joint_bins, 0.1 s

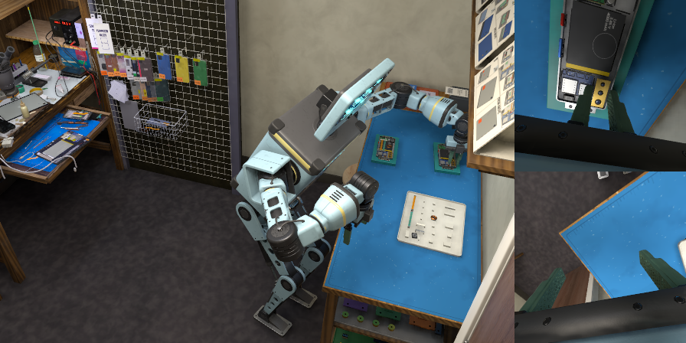R joints 130 51 -77 124 -71 104 -104, 389 -212 1057, 0 0 -100, 0 100 0, 110. L joints 115 79 -92 83 90 -85 -61, 467 583 890, 0 0 -100, 90 43 0, 23. Torso joints 396. Base. Camera 850 -1358 2329, -47 60 -65, 79 61 0

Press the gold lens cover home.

128 128 128 128 128 128 128 255 129 128 129 128 128 127 128 25 128 128 128 128
